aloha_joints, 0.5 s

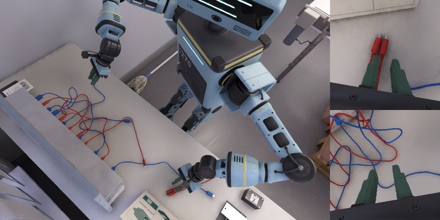R joints 117 39 -113 111 -118 64 -99, 540 -176 151, 51 0 -86, 1 -100 0, 27. L joints 105 94 -123 127 -138 43 -126, 366 436 30, 50 -1 -87, -1 -100 1, 21. Torso joints 489. Base. Camera 622 493 1008, -34 -38 -86, -88 45 15
[1.828, 1.633, -2.154, 2.219, -2.405, 0.747, -2.192, 0.19, 2.047, 0.680, -1.979, 1.930, -2.057, 1.115, -1.734, 0.24, 0.489, 0.000, 0.000, 0.000]

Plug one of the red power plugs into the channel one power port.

[1.801, 1.621, -2.168, 2.184, -2.438, 0.700, -2.174, 0.35, 2.047, 0.679, -1.979, 1.929, -2.056, 1.115, -1.734, 0.24, 0.489, 0.000, 0.000, 0.000]
